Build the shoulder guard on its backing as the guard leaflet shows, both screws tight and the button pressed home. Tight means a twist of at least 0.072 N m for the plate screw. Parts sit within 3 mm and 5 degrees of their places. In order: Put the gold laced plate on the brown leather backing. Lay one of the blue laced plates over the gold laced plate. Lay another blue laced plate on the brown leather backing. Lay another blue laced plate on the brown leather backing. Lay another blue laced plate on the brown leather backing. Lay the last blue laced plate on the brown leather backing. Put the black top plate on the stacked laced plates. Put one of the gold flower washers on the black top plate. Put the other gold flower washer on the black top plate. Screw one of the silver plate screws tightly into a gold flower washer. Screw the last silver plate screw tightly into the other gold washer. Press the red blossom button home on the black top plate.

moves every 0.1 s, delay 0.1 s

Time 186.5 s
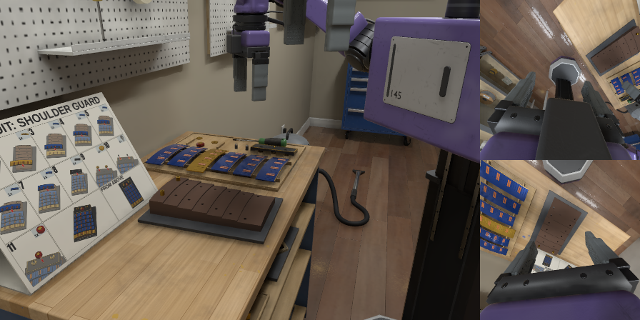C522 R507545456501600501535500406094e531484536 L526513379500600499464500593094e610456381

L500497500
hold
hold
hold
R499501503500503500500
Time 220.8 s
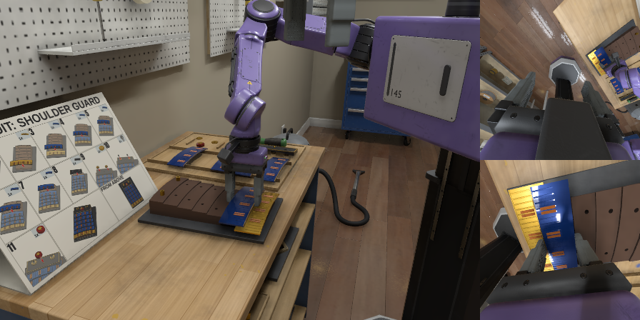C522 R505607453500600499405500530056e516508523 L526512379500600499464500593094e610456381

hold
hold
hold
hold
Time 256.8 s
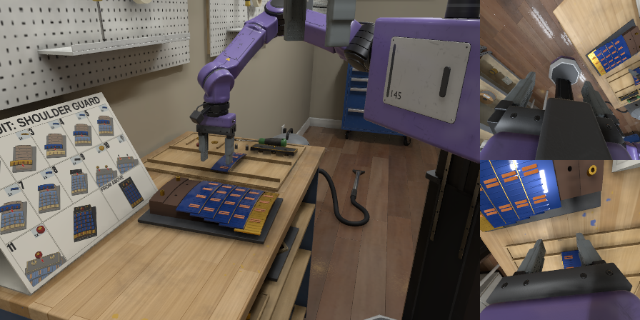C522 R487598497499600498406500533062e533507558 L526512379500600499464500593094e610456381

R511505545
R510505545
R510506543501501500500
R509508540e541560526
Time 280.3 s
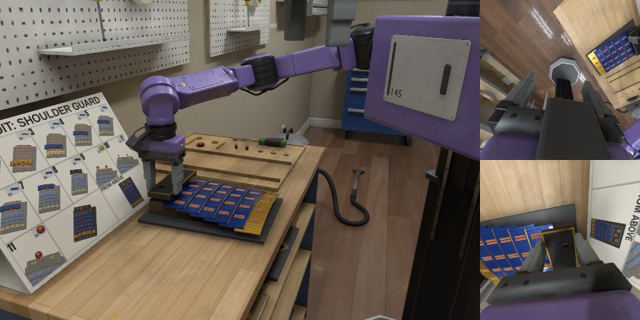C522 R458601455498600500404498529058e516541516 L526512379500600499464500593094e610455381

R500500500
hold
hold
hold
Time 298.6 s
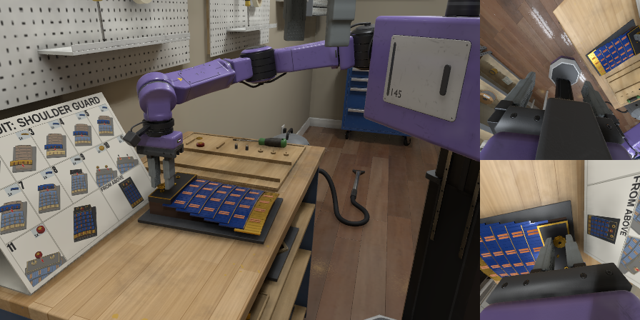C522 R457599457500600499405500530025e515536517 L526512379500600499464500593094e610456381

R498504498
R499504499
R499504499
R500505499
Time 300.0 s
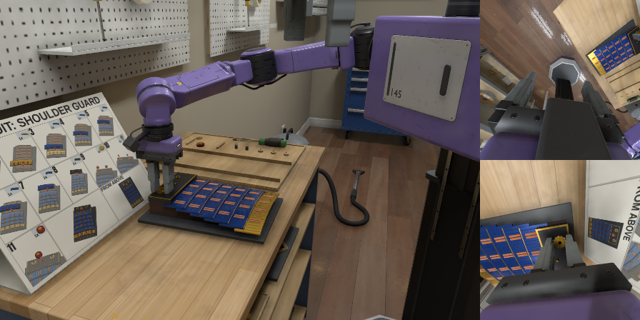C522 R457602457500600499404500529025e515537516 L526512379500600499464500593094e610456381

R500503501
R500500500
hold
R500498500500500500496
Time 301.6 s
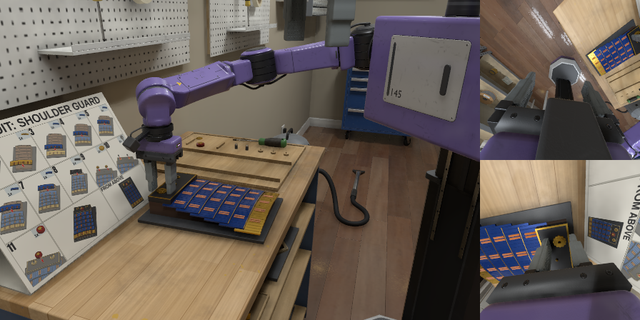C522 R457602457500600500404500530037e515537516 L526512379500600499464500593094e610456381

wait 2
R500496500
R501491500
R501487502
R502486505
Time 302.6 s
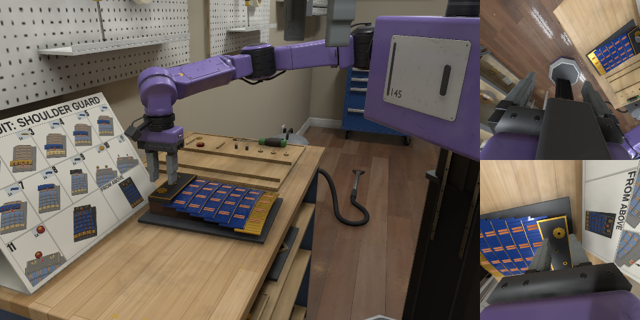C522 R457597459500600500405500530037e515534520 L526512379500600499464500593094e610456381

R507497520
R505498515
R503499508
hold
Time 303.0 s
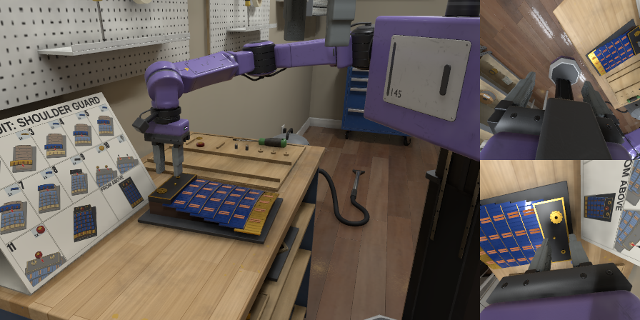C522 R460595467499600499405500530037e516533528 L526512380500600499464500593094e610456381

hold
R500500500
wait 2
R500500508
R500500518
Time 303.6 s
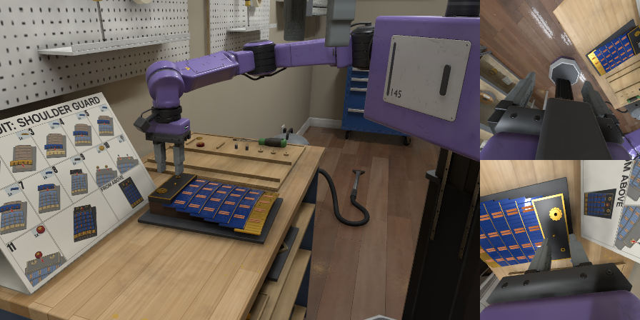C522 R460595468500600500405500530037e516533529 L526512379500600499464500593094e610456381

R500500532500501500500
R500500540
R500500546
R501500547
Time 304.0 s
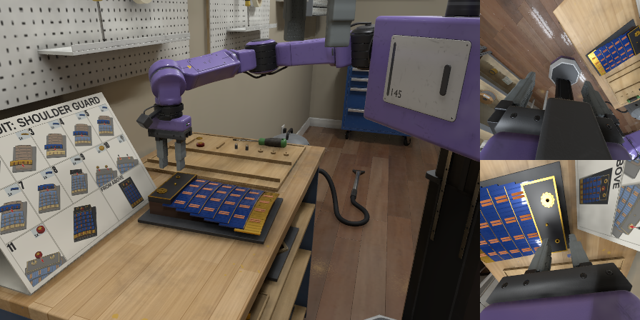C522 R460595477500600500405500531037e519532536 L526512379500600499464500593094e610456381

R502500547499501499500
R502500548
R501500548e517500527
R500501548500501500500
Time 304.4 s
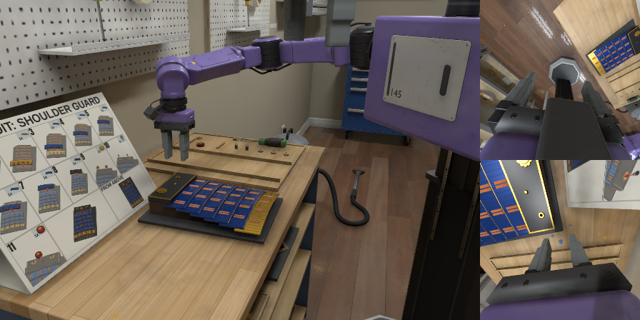C522 R460595491500600499405500532037e524531548 L526512379500600499464500593094e610456381

R500502547
R501502547
R503501546
R503500547500501500500
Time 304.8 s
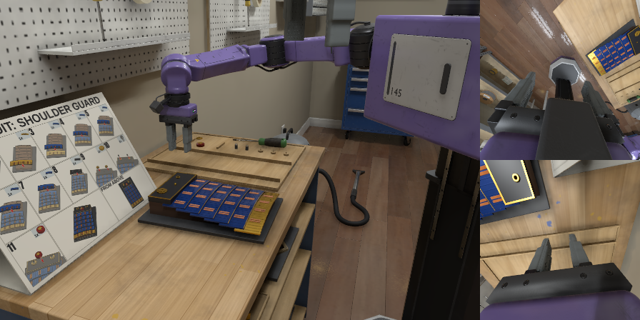C522 R460595511500600498405500532037e530531556 L526512380500600499464500593094e610455381

R502500548
R501501550
R501502551
R501503551501501499500
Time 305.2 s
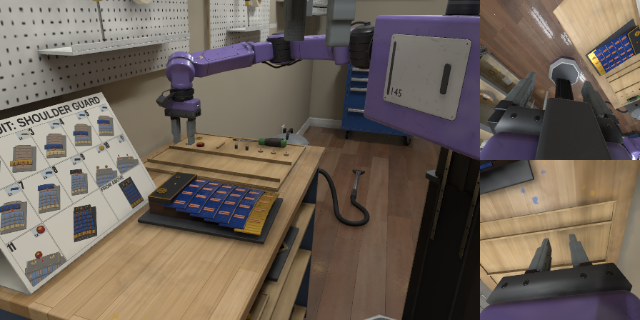C522 R461595528500600498406500533037e536529563 L526512380500600499464500593094e610455381

R501503551
R501504551500501500500
R502505551500501500500
R503507550
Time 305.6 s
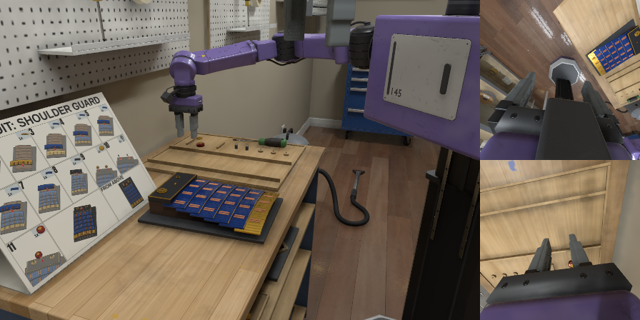C522 R461596546500600499406501534037e541528567 L526512379500600499464500593094e610455381

R504507550
R504508549
R504508548500501501500
R503508547
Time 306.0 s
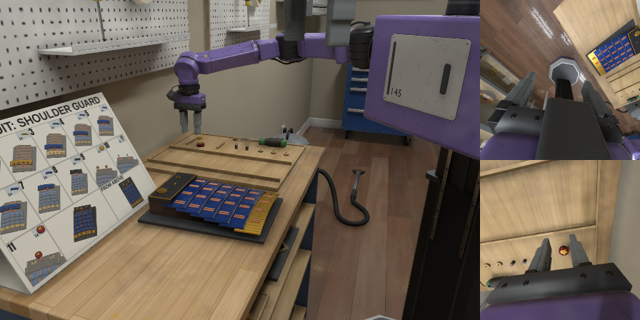C522 R462599564501600498406501535037e544527570 L526512380500600499464500593094e610455381

R503509546e500506500
R503511544501501500500
R504513542
R504513539
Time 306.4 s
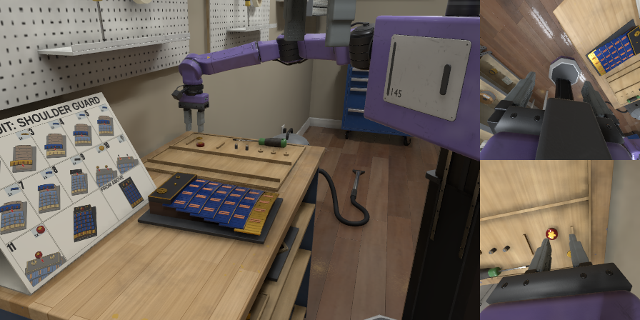C522 R463603580500600498407501536037e544529570 L526512380500600499464500593094e610456381

R504516535
R503519530
R502519522
R501516516
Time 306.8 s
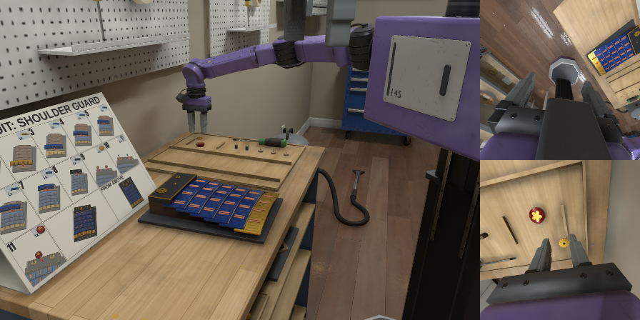C522 R464608593500600499407501536037e541532567 L526512380500600499464500593094e610456381

R500509508
hold
hold
hold
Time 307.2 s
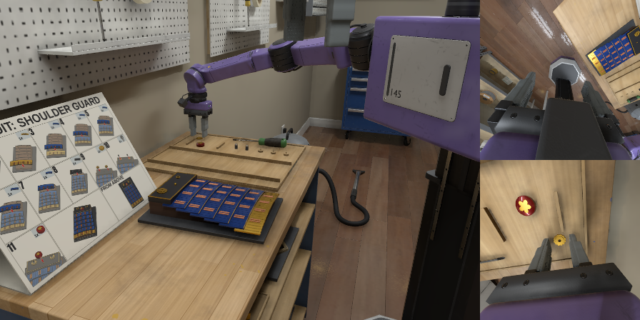C522 R464612597500600499407501536037e538534564 L526512380500600499464500593094e610456381

hold
hold
R500501500
R500502500
R500503500
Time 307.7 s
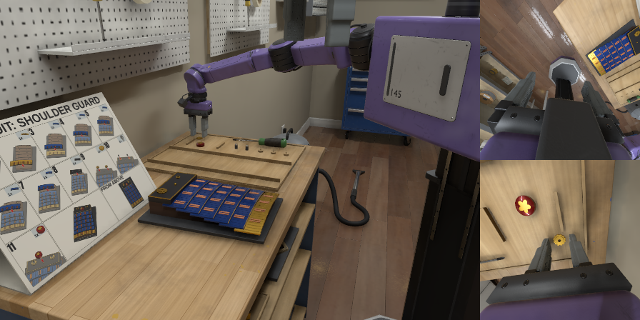C522 R464612597500600499407500536037e538534564 L526512380500600499464500593094e610456381

R501504500
R501504500
R501504499
R500504499
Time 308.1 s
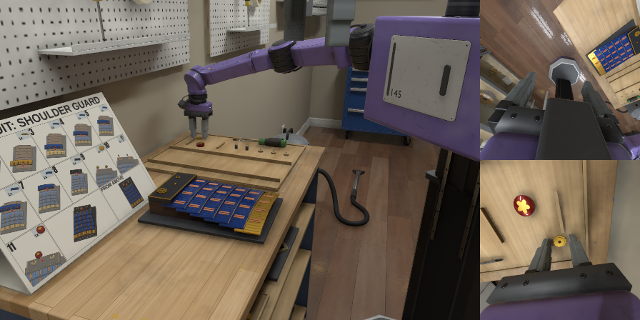C522 R464614597500600499407500536037e538535564 L526512380500600499464500593094e610456381

R500504499
R500504500
R500503500
R500500500
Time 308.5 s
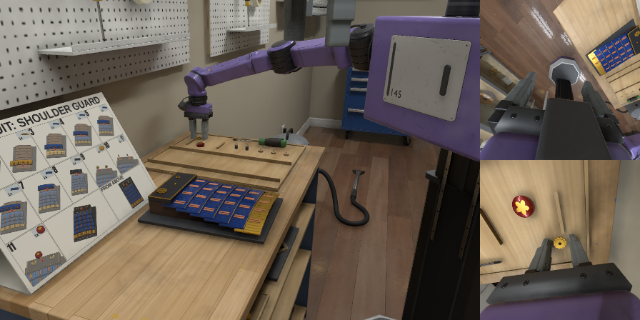C522 R464615597500600499407500536037e537536564 L526512379500600499464500593094e610456381

hold
hold
hold
hold
hold
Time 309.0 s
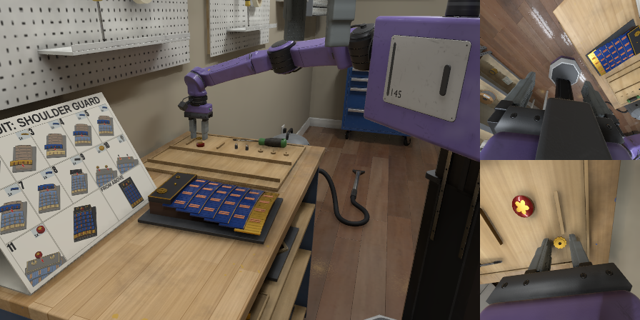C522 R464615597500600499407500536037e537536564 L526512380500600499464500593094e610456381

R500500500500500500496
hold
R500500500500500500496
R500500500500501500496
R500500500500501500496
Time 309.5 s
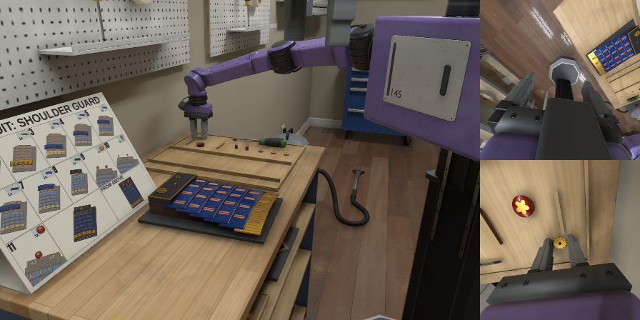C522 R464615597500600499407500536031e537536563 L526512379500600499464500593094e610456381

R500500500500500500496
R501500500500500500496
hold
hold
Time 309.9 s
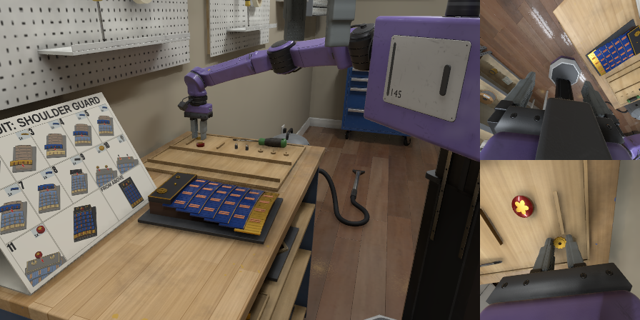C522 R464615597500600499407500537025e537536563 L526512380500600499464500593094e610456381

R500500500500500500496
hold
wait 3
R500491499
R500481498
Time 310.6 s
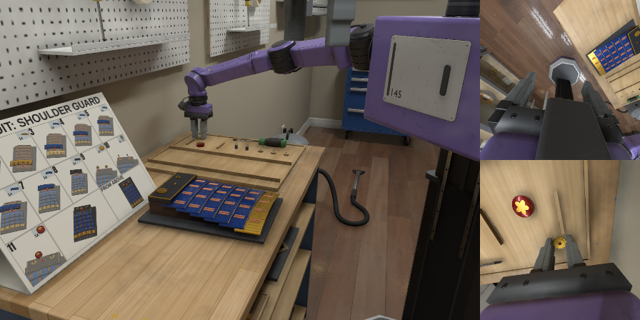C522 R464615597500600499407500537025e537536564 L526512380500600499464500593094e610456381

R501474495
R503474491
R503477484500499500500
R503481477
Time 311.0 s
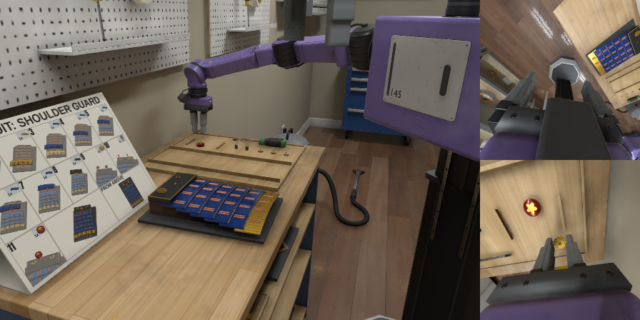C522 R465607595500600499407500537025e541532567 L526512380500600499464500593094e610456381

R502484469
R503485463499499499500
R502486456
R502488450
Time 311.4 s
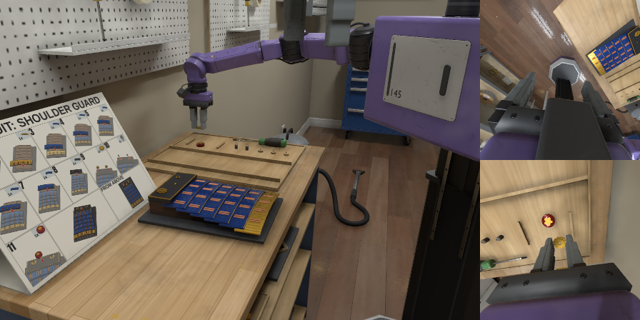C522 R465601584500600499406500535025e546528572 L526512380500600499464500593094e610456381

R502491445500499500500
R502493442
R502493441
R501493440499499500500
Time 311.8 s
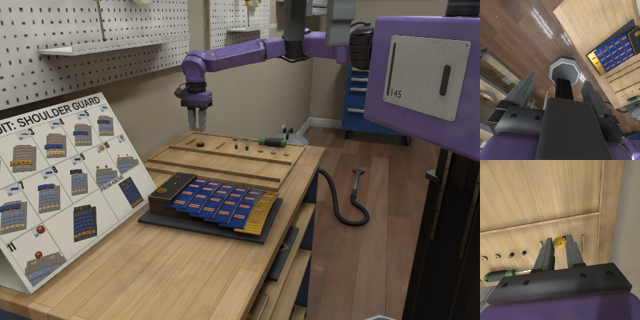C522 R466598565500600499406500535025e548526573 L526512380500600499464500593094e610456381

R501495441
R501497444
R500498448500499499500
R499498452
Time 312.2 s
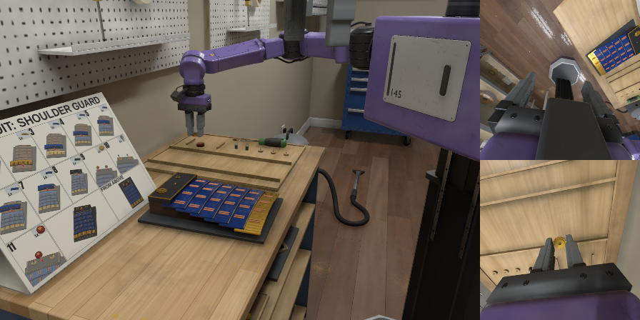C522 R467596544500600499406500534025e546526572 L526512379500600499464500593094e610456381

R498499454500498500500e485506488
R499499453
R499500453
R498500453
